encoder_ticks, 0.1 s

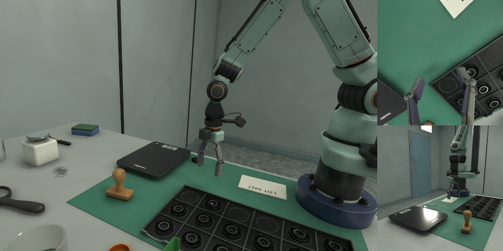R joints -35 37 -22 122 -14 22 -44, 304 104 71, 0 0 -100, -92 40 0, 54. Camera 142 593 338, 41 -86 -30, -89 -44 6
1647,2465,1794,3441,1885,2303,1546,54

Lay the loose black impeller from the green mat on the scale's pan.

1728,2476,1770,3397,1863,2338,1602,54
